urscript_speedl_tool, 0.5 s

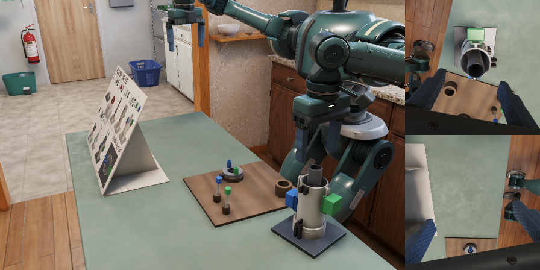R -61 213 1245, 0 100 -1, 81 0 59, 110. L 229 338 667, 0 100 1, -89 0 -46, 74. Base. Camera 546, -1 40 91, 100 3 0

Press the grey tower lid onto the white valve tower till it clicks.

speedl(in_tool([0.000, 0.000, 0.000, 0.00, 0.00, 0.00]), a=5) # right
rq_move(0) # right
speedl(in_tool([-0.220, 0.036, 0.092, 0.00, 0.00, 1.46]), a=5) # left
rq_move(83) # left
set_base([0.000, 0.000, 0.000])
